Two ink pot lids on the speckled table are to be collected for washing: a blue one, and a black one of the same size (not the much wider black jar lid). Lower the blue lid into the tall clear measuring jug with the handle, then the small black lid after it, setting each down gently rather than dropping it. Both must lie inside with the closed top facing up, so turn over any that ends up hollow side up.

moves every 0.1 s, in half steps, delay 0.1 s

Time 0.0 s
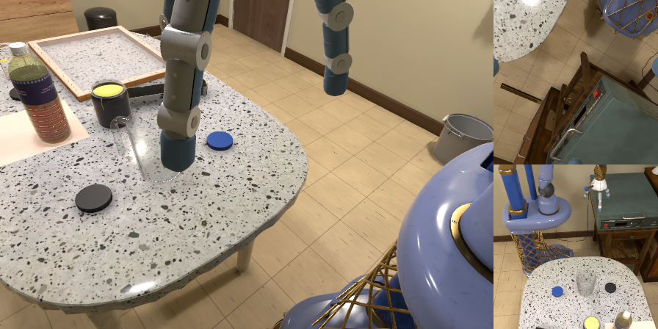C542 R500526302499600500566501425142t500418647i571541647m429541647e581459307

hold
R500510513503502502500t500506500i495497500m505497500
R499528534508506506500t500512500i490494500m510494500
R498544556513510512500t500511500i490494500m510494500
R497556573518514516500t500509499i491495499m509495499
R497560580522514517500t500506500i491495500m509495500
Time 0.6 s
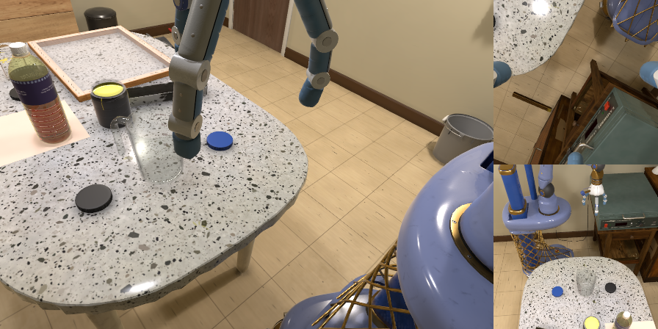C542 R499535313492599509560512421121t500431647i559534647m441534647e584458308

R494564581524514515500t500505500i490495500m510495500
R492566580524516515500t500506500i491495500m509495500
R494568581525516517500t500507500i496498500m504498500
R493568582525516517500t500508500i496498500m503498500
R493568582525514517500t500498500i498499500
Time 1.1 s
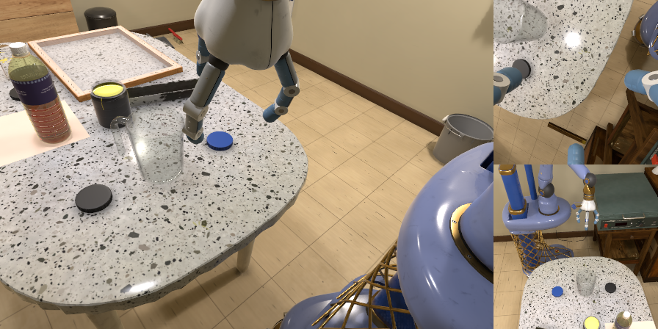C542 R497552336482593532546536419099t500441647i549529647m451529647e582459309

R492568584526514515500t500504500i488493499m512493499
R490566586528516513500t500500499i499499500m501499500
R492564584526516512500t500503500i499499500m502499500
R494564584526514512500t500503500i505503500m495503500
R496566582526514512500
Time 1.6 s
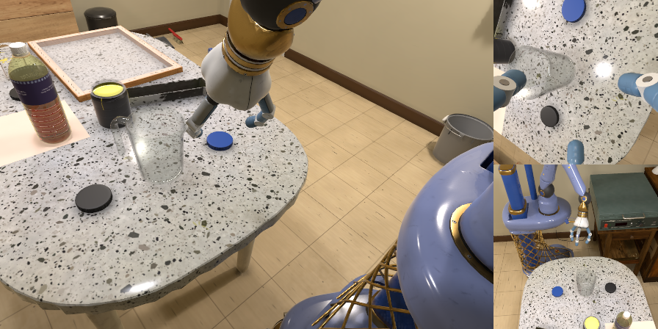C542 R495570359478581554530558425091t500443647i545526647m455526647e566463308

R492570580529516512500
R491570578528516509500
R490566580528514509500
R492564584527512508500
R492566584525512507500e404606475
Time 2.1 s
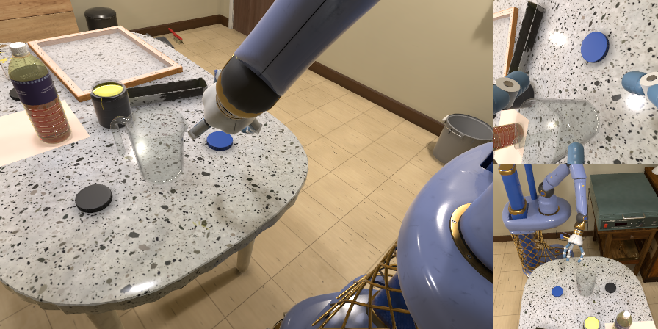C542 R494587382482564574515577438093t500446647i547527646m453527646e540482298

R492568584522512507500e415608496
R492566584521510506500e426608514
R492566584519508504500e438604526
R492568584518508503500e447604540
R490562576515506504500e460594543
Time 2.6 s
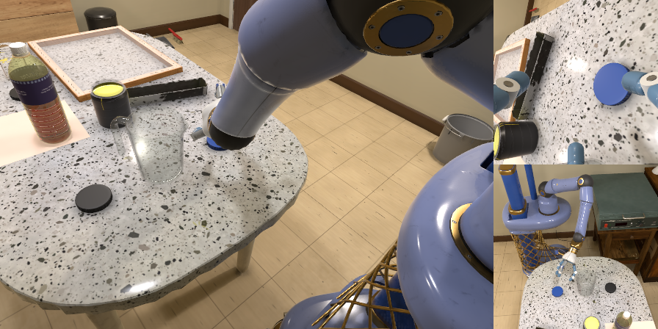C542 R492607407488548587507587452093t500446647i547527646m453527646e521510303

R493550562512504504500e472580537
R495536546509504502500
R495526534506502502500
R497516520
R498506509502500501500
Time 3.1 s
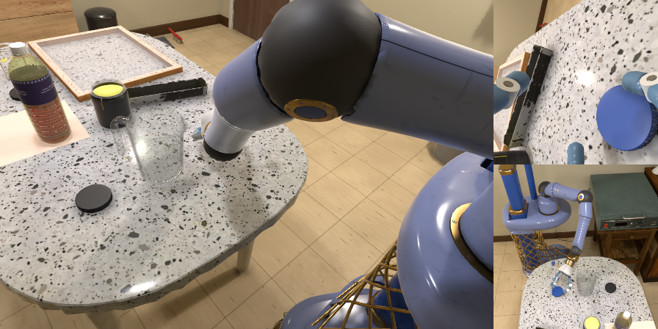C542 R491614416490543589504590457093t500446647i547527646m453527646e517524310

R499500502
hold
hold
R500502500
R501506498
R504508498
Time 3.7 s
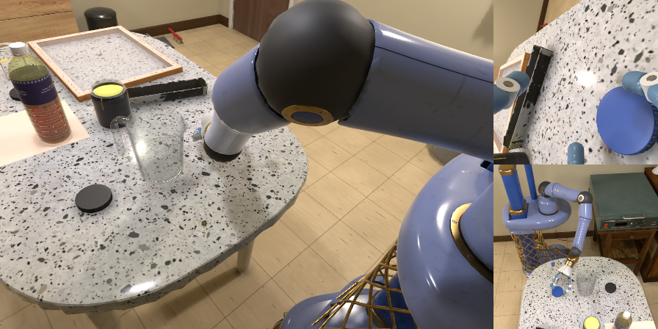C542 R491615416490543590504590457093t500446647i547527646m453527646e517525311

R504510498
R503510500
R503510500
R503510500
R503510500
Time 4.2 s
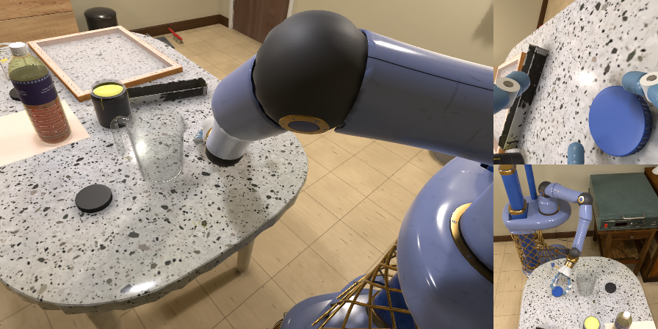C542 R492617416490543590504590457093t500446647i547527646m453527646e516527310

R503510500
R503512500
R503512500
R500510500
R500508500
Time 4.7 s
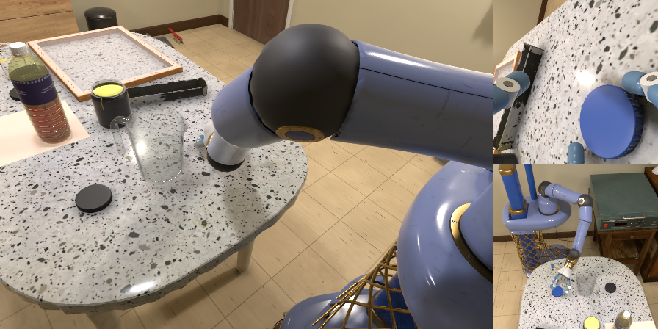C542 R492621416490543590504590457093t500446647i547527646m453527646e516530311

R500506500
R500504500
hold
R500502500
hold
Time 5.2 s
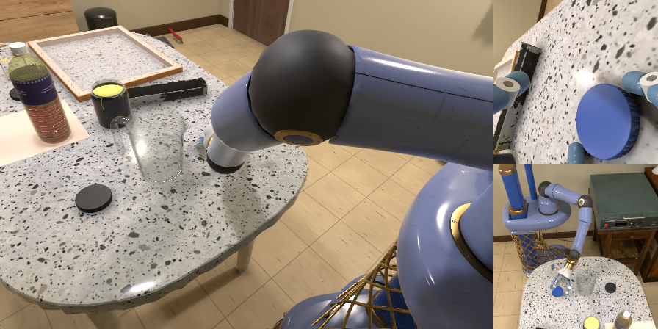C542 R493622416490543590504590457093t500446647i547527646m453527646e516531311

R500502500
R500502500
R500502500
R500502500
R500502500
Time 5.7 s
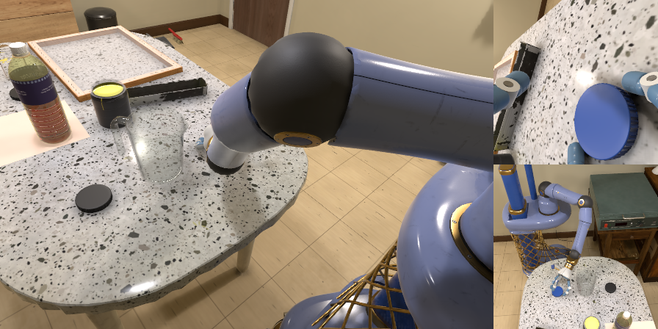C542 R493622416490543590504590457093t500446647i547527646m453527646e516531311

R500502500
R500502500
R500504500
R500500500
hold
hold
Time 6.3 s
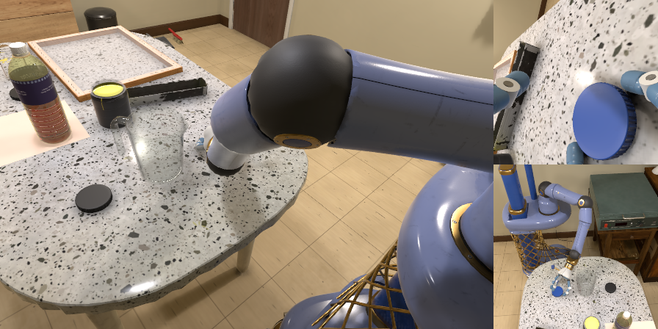C542 R493623416490543590504590457092t500446647i547527646m453527646e516532311

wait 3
Rt500511500m508496500
Rt500517501i498499500m514493500
Rt500517501i489494500m510495500
Rt500516500i487493500m502499500
Rt500515499m497502500
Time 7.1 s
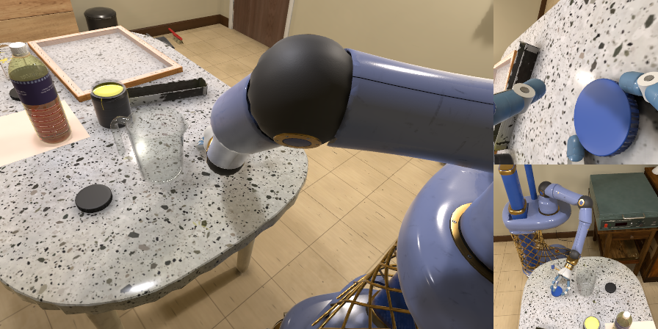C542 R493623416490543590504590457070t500465648i543523647m460522647e516532311

Rm498503500
hold
Rm505502499
Rm509501499
Rm512500498
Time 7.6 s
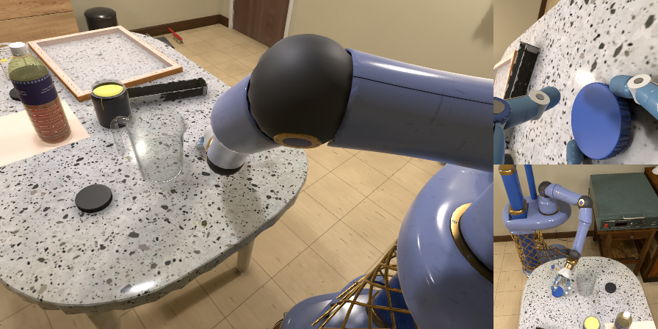C542 R493622416490543590504590457063t500475647i539520647m456525646e516532311

hold
hold
R501480496493502500500i496500499m499499500
R502464491484504498500i496500500
R505462486475508496500
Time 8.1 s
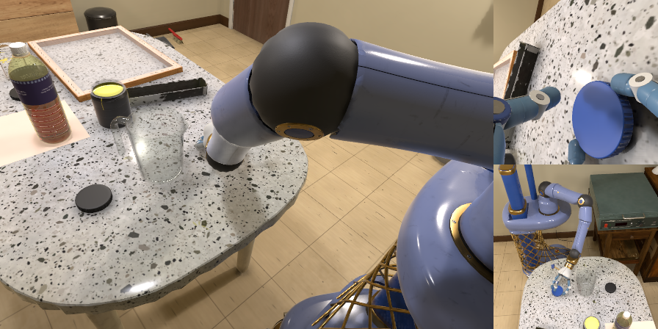C542 R493619415491548587504588452063t500475647i540521647m456525646e517525312

R506472485467510497500m502500500
R508480486464510498500
R508484486463510499500i498499500m501501500
R508486486461510498500
R508488486461510498500
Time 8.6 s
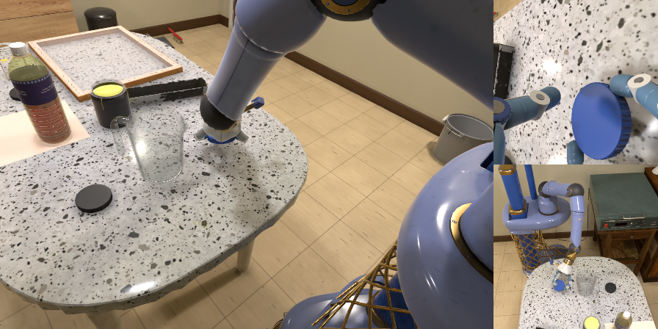C542 R495615410499573569500569427064t500475646i539520647m455525646e527504330

R508490486462510501500
R508492483460510503500
R509496482460510503500
R508500483460510503500
R508502483462510504500
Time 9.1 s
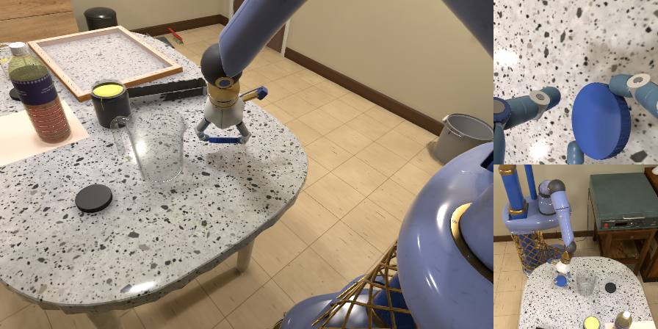C542 R497614405503591541491541409064t500475646i539520647m455526646e542496351

R508504483462510504500
R509506482461510505500
R509508482461510505500
R510510480462510507500
R510514480461510508500
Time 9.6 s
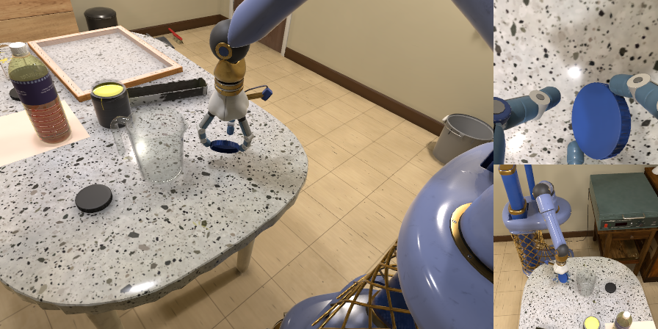C542 R499616399501600509482509402064t500475646i539520647m455526646e553499366

R511516478461512508500
R513516480461510508500
R511518478463510509500
R510520480464510511500
R509516482468510509500
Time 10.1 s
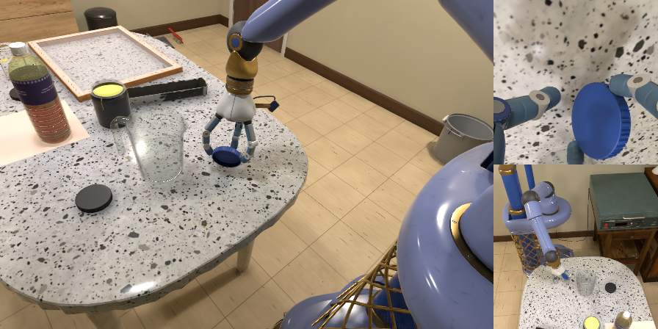C542 R501620392492597476473475407064t500475646i539520647m455526646e563509378

R508512483474508508500
R504508488481504506500
R503506492488502503500
R501504496493502502500
hold
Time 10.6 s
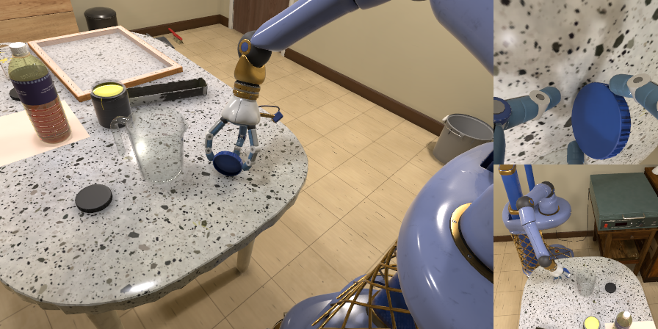C542 R502622388487592462471460413064t500475646i539520647m455526646e567515382

hold
R501504498
R501508498
R500508500
R500506500
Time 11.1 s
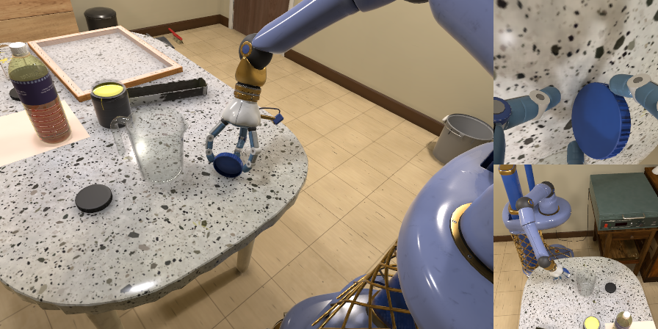C542 R502623388486591462471460413064t500475646i539520647m455526646e567516383

R500506500
R500506500
R500504500
Ri499500500m501500500
hold
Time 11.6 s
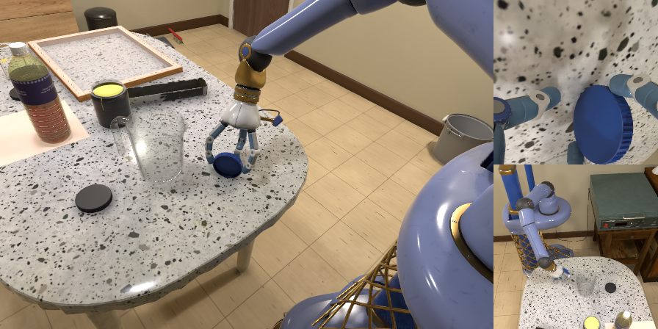C542 R502624388486591462471460413064t500475646i539520647m454526646e567517383

hold
Rt500499500i502501500m498501500
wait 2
Rt500499500i502501500m498501500
Rt500499500i501502500m499500500
Ri501502500
